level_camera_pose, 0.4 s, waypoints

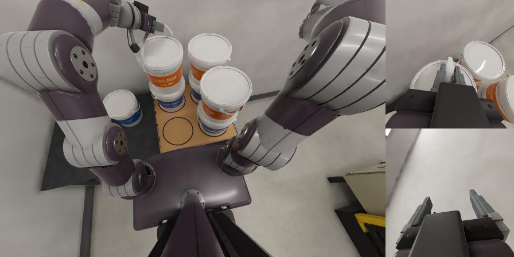R 397 51 513, 39 -61 69, 36 79 49, 94. L -143 318 601, 44 57 70, 85 0 -53, 21. Base. Camera 902, 0 92 40, 100 0 0
R599513378539439569536579549094 L464580400544557570585500447021 B500500500

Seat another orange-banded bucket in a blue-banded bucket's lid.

L464584400544557569585500447000
